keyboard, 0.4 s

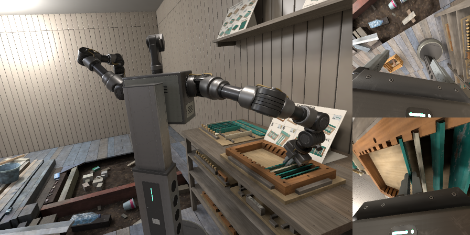R 495 506 900, -18 82 55, 24 57 -78, 7. L -448 162 1598, 0 100 0, 92 0 -40, 110. Base. Camera 560, -3 24 97, 99 11 0

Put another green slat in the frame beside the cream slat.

R> r1 s1 z15
